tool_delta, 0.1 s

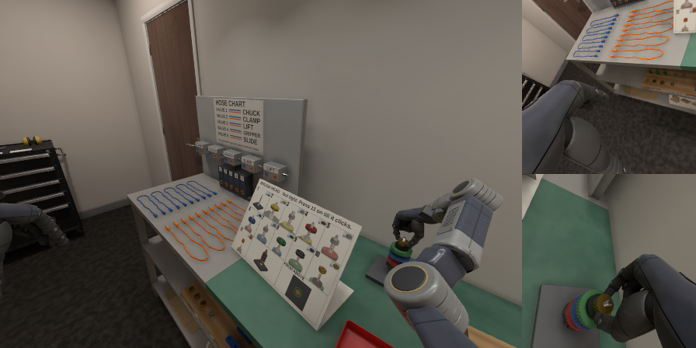R 450 438 544, 0 100 0, -30 0 95, 13, tips 15 27 124, 16 66 125, 7 44 63, -10 42 56, -22 42 51. L -376 263 269, 0 100 0, 9 0 -100, 96, tips 15 12 123, 21 -106 124, 4 -106 125, -13 -107 122, -28 -104 102. Base. Camera 595, 0 37 93, 100 0 0

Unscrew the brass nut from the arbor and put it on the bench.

R499500501500500500502t500499500i501502500m500500500r500500500l500500500 L500500500500500500500 B500500500
